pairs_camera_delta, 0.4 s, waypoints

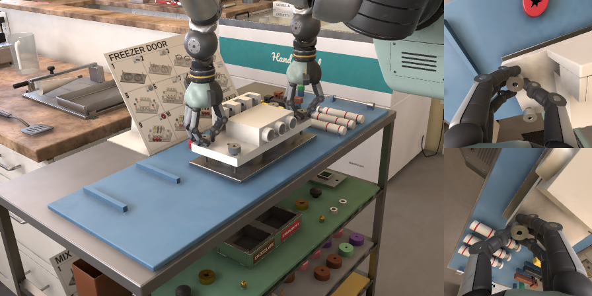R 222 -100 1339, 4 91 42, -100 3 4, 17, tips 0 -15 144, 23 5 144, 0 19 148, -23 5 144. L -38 -27 1203, 4 91 42, 90 -21 37, 17, tips 0 13 143, 23 -5 144, 0 -21 148, -23 -8 144. Base. Camera 566, -4 -91 -42

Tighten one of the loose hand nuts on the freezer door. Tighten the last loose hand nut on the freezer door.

R: position x=-2 y=+3 z=+3 rotation rx=+0.3 ry=+12.8 rz=+5.9 grip=-16 thumb thumb_x=+0 thumb_y=+13 thumb_z=-5 index index_x=+0 index_y=+1 index_z=+0 middle middle_x=+0 middle_y=-14 middle_z=-4 ring ring_x=+0 ring_y=+1 ring_z=+0 | L: position x=-2 y=+5 z=+0 rotation rx=+0.5 ry=+12.5 rz=+5.8 grip=-16 thumb thumb_x=+0 thumb_y=-12 thumb_z=-5 index index_x=+0 index_y=+0 index_z=+0 middle middle_x=+0 middle_y=+15 middle_z=-4 ring ring_x=+0 ring_y=+0 ring_z=+0 | base forward=+0 left=+0 turn_left=+0.0
